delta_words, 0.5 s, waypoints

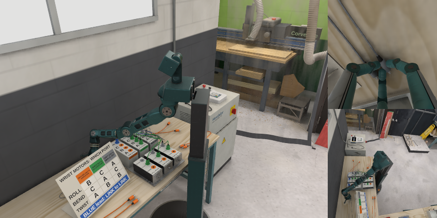R -516 1234 1412, 0 100 1, 7 -1 100, 13, tips 0 -14 150, 16 9 152, -10 6 149. Base. Camera 1252, -1 48 88, 100 2 0

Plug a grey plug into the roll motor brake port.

R right 1 down 4 tipaway 1 tipleft 2 open 14t500491503i502501501m491505504 B500500500
